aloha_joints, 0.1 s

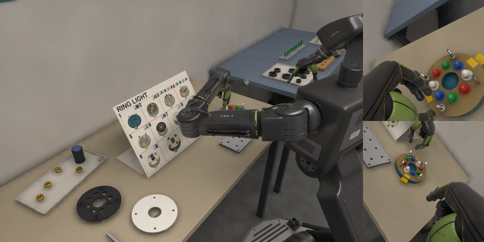R joints 92 85 -67 137 103 -69 10, 329 -231 1040, 0 2 -100, 71 71 1, 72, tips 15 -12 123, 15 105 124, 7 44 75, -10 40 66, -21 39 60. L joints 75 42 -72 107 71 -64 15, 500 80 939, 3 -1 -100, -67 74 -3, 21, tips 15 -29 124, 24 -65 126, 6 -65 125, -10 -41 65, -21 -39 60. Torso joints 378. Base. Camera -386 855 1614, 72 -43 -55, -52 -85 -2
[1.310, 0.732, -1.250, 1.865, 1.237, -1.110, 0.269, 0.22, 0.015, -0.029, 0.124, 0.024, -0.065, 0.126, 0.006, -0.065, 0.125, -0.010, -0.041, 0.065, -0.021, -0.039, 0.060, 1.602, 1.480, -1.171, 2.384, 1.797, -1.210, 0.174, 0.74, 0.015, -0.012, 0.123, 0.015, 0.105, 0.124, 0.007, 0.044, 0.075, -0.010, 0.040, 0.066, -0.021, 0.039, 0.060, 0.378, 0.000, 0.000, 0.000]

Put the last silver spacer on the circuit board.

[1.332, 0.810, -1.216, 1.952, 1.289, -1.152, 0.290, 0.22, 0.015, -0.029, 0.124, 0.024, -0.065, 0.126, 0.006, -0.066, 0.125, -0.010, -0.040, 0.066, -0.021, -0.039, 0.060, 1.602, 1.480, -1.171, 2.386, 1.796, -1.210, 0.176, 0.75, 0.016, -0.012, 0.123, 0.015, 0.106, 0.124, 0.007, 0.044, 0.075, -0.010, 0.040, 0.067, -0.021, 0.039, 0.059, 0.378, 0.000, 0.000, 0.000]
